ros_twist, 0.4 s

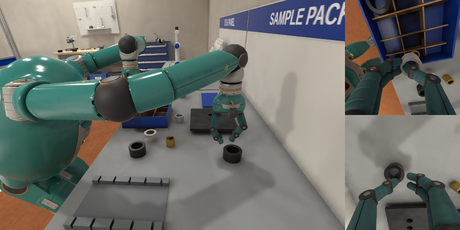R 641 -333 930, 0 0 -100, -96 26 0, 17, tips 0 -18 145, 12 17 147, -12 17 147. L 360 -22 958, -4 -7 -100, 86 -50 0, 0, tips 0 8 144, 12 -8 146, -12 -8 146. Base. Camera 412 -782 1247, 13 89 -43, 98 -17 -5

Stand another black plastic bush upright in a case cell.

right_twist: {linear: {x: 0.000, y: 0.000, z: 0.000}, angular: {x: 0.00, y: 0.00, z: 0.00}}
right_gripper: {position: 0.017}
right_thumb: {thumb_x: 0.000, thumb_y: 0.000, thumb_z: 0.000}
right_index: {index_x: 0.000, index_y: 0.000, index_z: 0.000}
right_middle: {middle_x: 0.000, middle_y: 0.000, middle_z: 0.000}
left_twist: {linear: {x: 0.089, y: 0.158, z: -0.009}, angular: {x: -0.11, y: 0.13, z: 0.55}}
left_gripper: {position: 0.000}
left_thumb: {thumb_x: 0.000, thumb_y: 0.000, thumb_z: 0.000}
left_index: {index_x: 0.000, index_y: 0.000, index_z: 0.000}
left_middle: {middle_x: 0.000, middle_y: 0.000, middle_z: 0.000}
cmd_vel: {linear: {x: 0.000, y: 0.000}, angular: {z: 0.000}}
